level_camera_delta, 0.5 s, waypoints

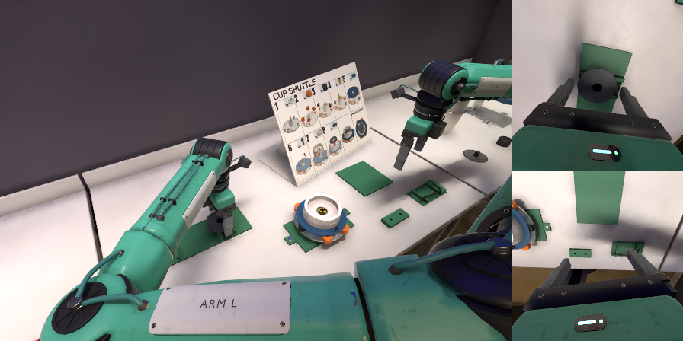R 412 449 607, 0 100 0, 73 0 68, 110. L -95 577 496, 1 100 0, 51 0 -86, 90. Base. Camera 1471, 0 64 77, 100 0 0

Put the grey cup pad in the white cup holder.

R510500504500500499500 L499500500501501499500 B500500500
